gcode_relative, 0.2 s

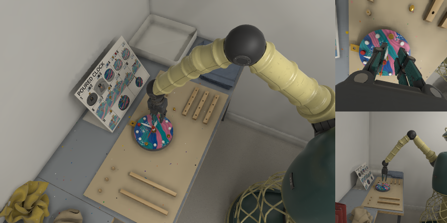R 752 -319 124, 0 -1 -100, -95 30 0, 29. Base. Camera 616 369 1336, 7 -51 -86, -99 -11 -1

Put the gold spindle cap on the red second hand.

G91 G1 X-22.8 Y-39.6 Z-7.4
